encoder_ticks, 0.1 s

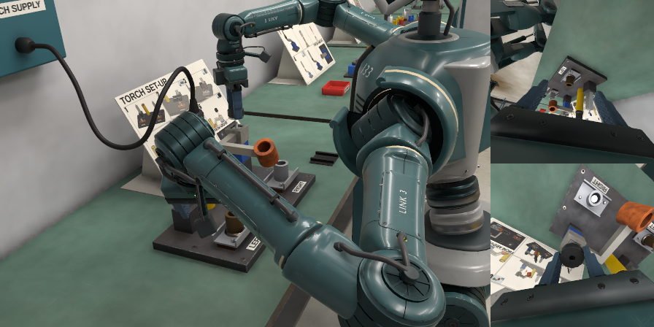R joints 112 28 -103 90 -71 87 -163, 483 -110 1067, 0 0 -100, -67 74 0, 40. L joints 134 108 -114 126 117 -89 -46, 303 338 1065, 18 -55 -82, 95 31 0, 89. Torso joints 409. Base. Camera -48 914 1460, 41 -81 -42, -91 -42 -7
3317,2369,872,3076,1238,3041,195,40,3568,3279,752,3478,3378,1040,1520,89,409,0,0,2048

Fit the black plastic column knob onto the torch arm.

3314,2368,871,3075,1236,3038,194,35,3568,3279,752,3478,3378,1040,1520,89,409,0,0,2048
